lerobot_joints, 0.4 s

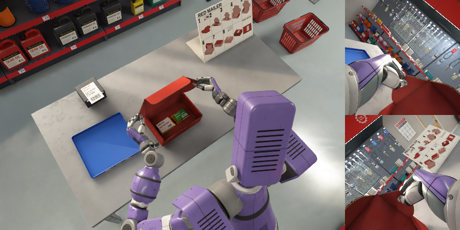R joints 20 34 -7 123 2 -37 116, 548 -211 188, 73 66 -17, 67 -74 1, 0, tips 15 39 124, 21 53 124, 4 52 125, -12 54 122. L joints 38 44 -39 125 -21 -52 148, 544 124 188, 72 -67 -17, -69 -73 -1, 0, tips 15 -40 125, 22 -51 126, 4 -54 125, -12 -55 122. Torso joints 481. Base. Camera 89 331 1235, 32 -29 -90, -58 -81 6
{"right_j1.pos": 20.4, "right_j2.pos": 34.2, "right_j3.pos": -7.4, "right_j4.pos": 122.8, "right_j5.pos": 2.1, "right_j6.pos": -37.4, "right_j7.pos": 116.1, "right_grip.pos": 0, "right_thumb_x.pos": 15.3, "right_thumb_y.pos": 39.1, "right_thumb_z.pos": 124.1, "right_index_x.pos": 21.0, "right_index_y.pos": 52.6, "right_index_z.pos": 124.1, "right_middle_x.pos": 3.6, "right_middle_y.pos": 52.5, "right_middle_z.pos": 125.3, "right_ring_x.pos": -12.4, "right_ring_y.pos": 53.5, "right_ring_z.pos": 121.8, "left_j1.pos": 37.8, "left_j2.pos": 43.6, "left_j3.pos": -39.4, "left_j4.pos": 125.0, "left_j5.pos": -21.0, "left_j6.pos": -51.7, "left_j7.pos": 148.0, "left_grip.pos": 0, "left_thumb_x.pos": 15.4, "left_thumb_y.pos": -40.2, "left_thumb_z.pos": 124.8, "left_index_x.pos": 22.0, "left_index_y.pos": -51.5, "left_index_z.pos": 125.9, "left_middle_x.pos": 4.3, "left_middle_y.pos": -54.2, "left_middle_z.pos": 124.9, "left_ring_x.pos": -12.4, "left_ring_y.pos": -55.4, "left_ring_z.pos": 121.5, "t1.pos": 481.5, "forward.pos": 0.0, "left.pos": 0.0, "turn_left.pos": 0.0}

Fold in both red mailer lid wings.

{"right_j1.pos": 19.6, "right_j2.pos": 27.5, "right_j3.pos": -7.5, "right_j4.pos": 125.9, "right_j5.pos": -5.3, "right_j6.pos": -43.2, "right_j7.pos": 116.0, "right_grip.pos": 0, "right_thumb_x.pos": 16.5, "right_thumb_y.pos": 52.9, "right_thumb_z.pos": 119.0, "right_index_x.pos": 21.0, "right_index_y.pos": 48.6, "right_index_z.pos": 123.1, "right_middle_x.pos": 4.7, "right_middle_y.pos": 45.8, "right_middle_z.pos": 122.3, "right_ring_x.pos": -11.6, "right_ring_y.pos": 49.2, "right_ring_z.pos": 119.7, "left_j1.pos": 36.7, "left_j2.pos": 38.3, "left_j3.pos": -40.4, "left_j4.pos": 127.1, "left_j5.pos": -25.9, "left_j6.pos": -60.2, "left_j7.pos": 146.5, "left_grip.pos": 0, "left_thumb_x.pos": 16.6, "left_thumb_y.pos": -56.2, "left_thumb_z.pos": 118.8, "left_index_x.pos": 20.2, "left_index_y.pos": -40.4, "left_index_z.pos": 121.8, "left_middle_x.pos": 4.8, "left_middle_y.pos": -48.8, "left_middle_z.pos": 122.8, "left_ring_x.pos": -11.9, "left_ring_y.pos": -51.3, "left_ring_z.pos": 119.8, "t1.pos": 481.5, "forward.pos": -0.2, "left.pos": -0.2, "turn_left.pos": 0.0}
